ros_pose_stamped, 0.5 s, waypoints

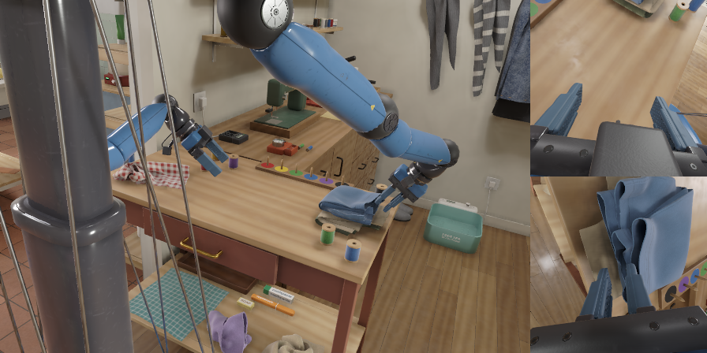R 603 -390 883, 0 54 -84, 0 84 54, 22. L 430 68 950, 27 -66 -70, -93 -37 -1, 94. Base. Camera -492 -530 1419, 82 40 -42, 46 -88 7
right_pose: {position: {x: 0.6026, y: -0.3904, z: 0.8828}, orientation: {x: -0.001, y: 0.959, z: 0.282, w: 0.001}}
right_gripper: {position: 0.0220}
left_pose: {position: {x: 0.4295, y: 0.0679, z: 0.9499}, orientation: {x: 0.763, y: -0.518, z: 0.322, w: 0.215}}
left_gripper: {position: 0.0940}
base: {forward: 0.0000, left: 0.0000, turn_left: 0.000}

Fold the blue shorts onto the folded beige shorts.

right_pose: {position: {x: 0.6035, y: -0.4093, z: 0.8925}, orientation: {x: -0.001, y: 0.970, z: 0.242, w: 0.000}}
left_pose: {position: {x: 0.4295, y: 0.0681, z: 0.9498}, orientation: {x: 0.763, y: -0.518, z: 0.322, w: 0.215}}
base: {forward: 0.0001, left: 0.0001, turn_left: 0.000}
